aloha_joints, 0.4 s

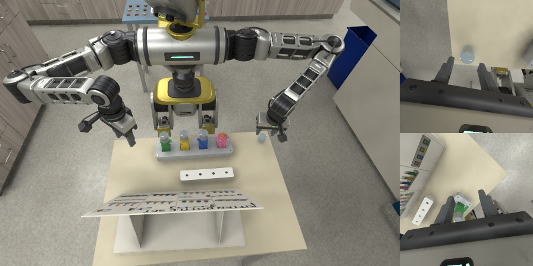R joints 85 57 -72 131 -84 102 112, 326 -198 1026, 0 0 -100, -63 -78 0, 50. L joints 100 87 -118 135 -95 86 39, 238 328 905, -20 3 -98, -15 -99 0, 50. Torso joints 430. Base. Camera 747 8 1614, -59 6 -81, 7 100 2
[1.744, 1.525, -2.068, 2.356, -1.667, 1.498, 0.684, 0.46, 1.475, 1.000, -1.260, 2.279, -1.461, 1.779, 1.960, 0.46, 0.430, 0.000, 0.000, 0.000]

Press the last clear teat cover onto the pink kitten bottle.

[1.715, 1.509, -2.083, 2.343, -1.693, 1.463, 0.690, 0.46, 1.475, 0.999, -1.260, 2.278, -1.461, 1.780, 1.960, 0.46, 0.430, 0.000, 0.000, 0.000]
